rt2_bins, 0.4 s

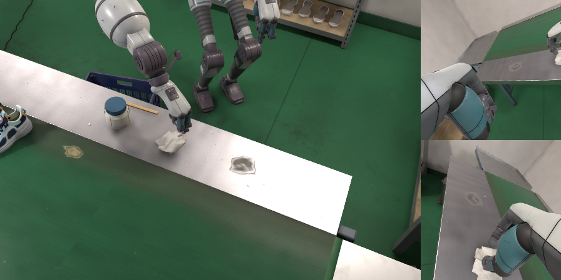R 818 -521 878, 2 1 -100, 97 23 2, 13, tips 21 34 153, 23 82 155, 9 54 92. L 675 -167 1038, 7 -4 -100, -99 12 -7, 0, tips 30 -54 100, 26 -60 154, 8 -54 93. Camera 1678 -797 1997, -55 25 -80, 37 93 4

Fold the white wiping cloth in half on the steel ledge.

0 134 113 126 130 134 74 243 129 132 127 129 123 127 128 128 127 137 62 101 115 100 86 255 128 128 128 127 127 128 128 128 128
